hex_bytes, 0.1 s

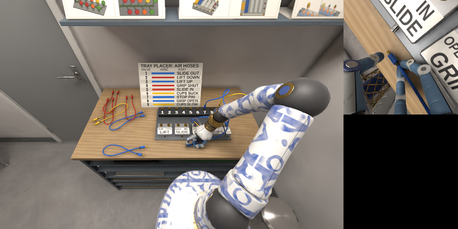R 127 716 381, -42 90 -13, 86 44 27, 26, tips 0 -47 146, 7 3 147, -7 4 147. Base. Head 0 50. Camera 735, 0 77 64, 100 0 0

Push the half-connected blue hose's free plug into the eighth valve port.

7F97FE7F88FB811822D208008008007F88097F4800800800800800800800800
